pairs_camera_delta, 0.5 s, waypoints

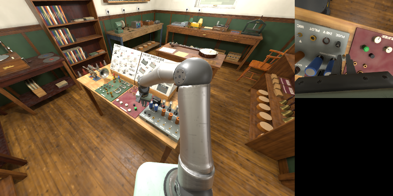R -24 55 775, -1 69 73, -95 -23 21, 10. Head 5 46. Camera 719, 0 -70 -72

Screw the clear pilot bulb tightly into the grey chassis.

position x=+43 y=+39 z=-33 rotation rx=-0.6 ry=-17.0 rz=-17.4 grip=-2 | head pan=-0.1 tilt=+0.0
